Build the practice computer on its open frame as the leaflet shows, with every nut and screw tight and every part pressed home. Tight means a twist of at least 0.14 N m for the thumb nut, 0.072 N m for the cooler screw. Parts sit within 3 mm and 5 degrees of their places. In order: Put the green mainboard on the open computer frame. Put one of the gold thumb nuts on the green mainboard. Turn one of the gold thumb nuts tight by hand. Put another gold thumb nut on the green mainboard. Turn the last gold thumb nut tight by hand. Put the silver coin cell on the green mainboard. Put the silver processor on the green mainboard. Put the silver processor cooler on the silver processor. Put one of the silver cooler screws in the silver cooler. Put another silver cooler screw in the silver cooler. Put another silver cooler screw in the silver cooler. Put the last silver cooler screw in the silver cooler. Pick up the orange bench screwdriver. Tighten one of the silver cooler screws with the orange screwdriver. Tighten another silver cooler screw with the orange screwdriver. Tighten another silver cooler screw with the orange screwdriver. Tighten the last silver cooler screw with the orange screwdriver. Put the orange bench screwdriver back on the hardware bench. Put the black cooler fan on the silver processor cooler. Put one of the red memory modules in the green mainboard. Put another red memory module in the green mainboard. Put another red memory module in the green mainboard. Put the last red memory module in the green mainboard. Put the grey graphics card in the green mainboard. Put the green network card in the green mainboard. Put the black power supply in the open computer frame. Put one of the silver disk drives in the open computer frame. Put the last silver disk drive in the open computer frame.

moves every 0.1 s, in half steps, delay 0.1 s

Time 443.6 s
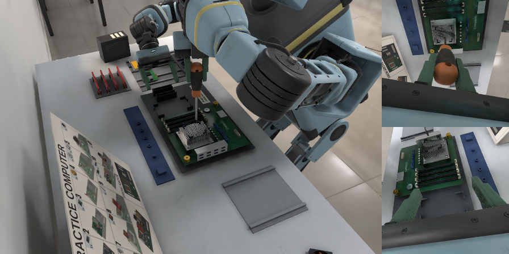C542 R469655472533557425408500460090e472637586 L499623429500600499600500510032e530581359

L545504482
L533518489500500500500
L517532494
L505534497
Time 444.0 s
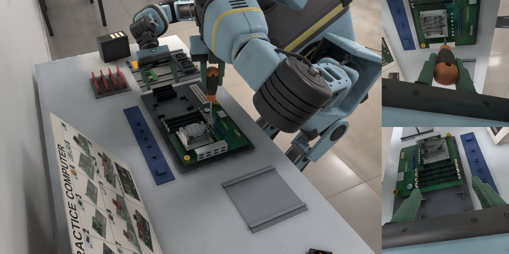C542 R469655472533557425408500460090e472637586 L508625426500600500600500510032e535583354

L502532499
L500522500
L500514500
L500506500
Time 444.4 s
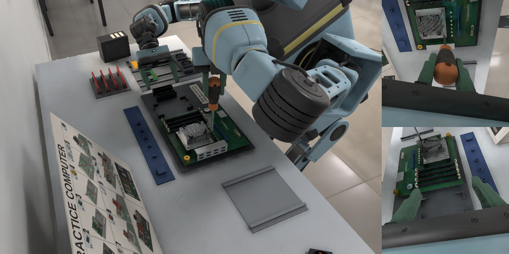C542 R469655472533557425408500460090e472637586 L508631426500600500600500510032e534586353

hold
hold
L498502501
L497504502e499494503
L497506502
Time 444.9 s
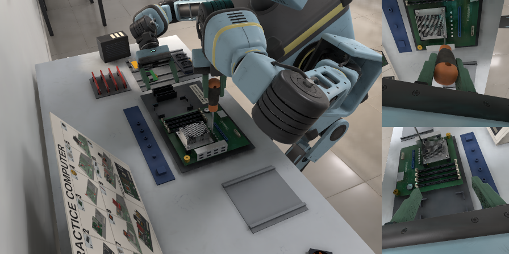C542 R469655472533557425408500460090e472637586 L508633426500600500600500510032e534586354

L497504502
L498504501
hold
hold
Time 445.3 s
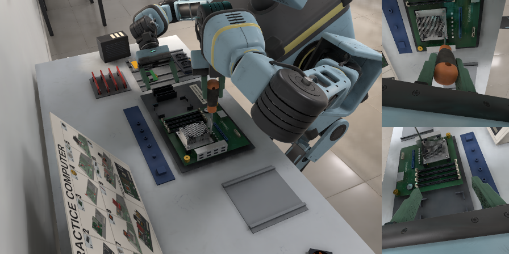C542 R469655472533557425408500460090e472637586 L507633426500600500600500510032e533586354

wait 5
L500498500
hold
L500498500
L500496500
hold
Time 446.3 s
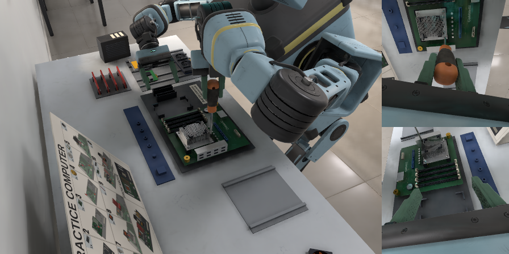C542 R469655472533557425408500460090e472637586 L507633426500600500600500510032e533586354

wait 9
L500500500
L500502500
hold
L500502500
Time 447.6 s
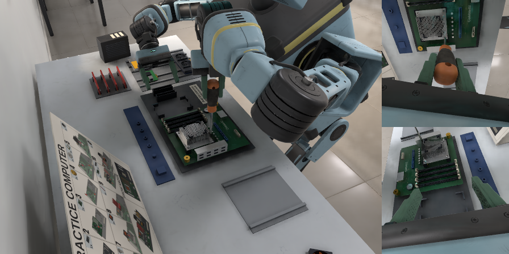C542 R469655472533557425408500460090e472637586 L507633426500600500600500510032e533586354

L500504500
L500504500
L500502500
L500502500
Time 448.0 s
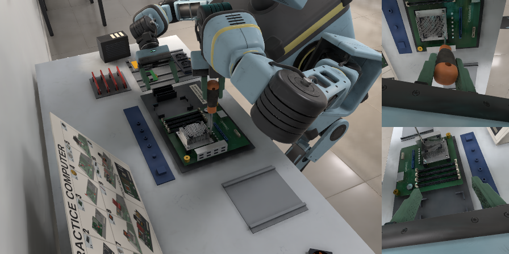C542 R469655472533557425408500460090e472637586 L507634426500600500600500510032e533586354

L500504500
hold
L500502500
L500502500
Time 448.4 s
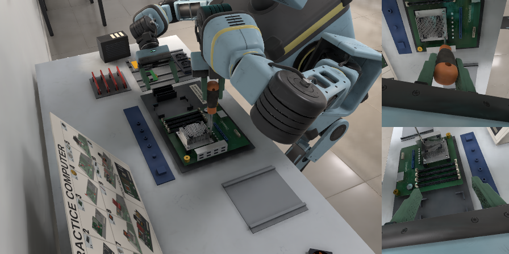C542 R469655472533557425408500460090e472637586 L507635426500600500600500510032e533587354

L500504500
hold
L500502500
L500502500
hold
L500504500
hold
L500502500
L500500500
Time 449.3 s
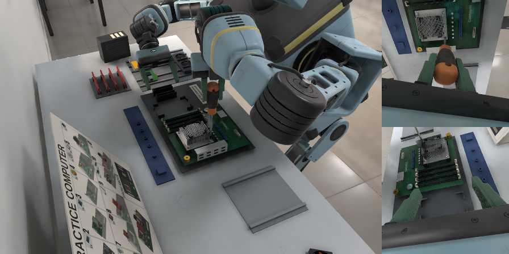C542 R469655472533557425408500460090e472637586 L507635426500600500600500510032e533587354

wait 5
L500502500
hold
hold
L500504500
hold
L499504498
hold
L499502498
hold
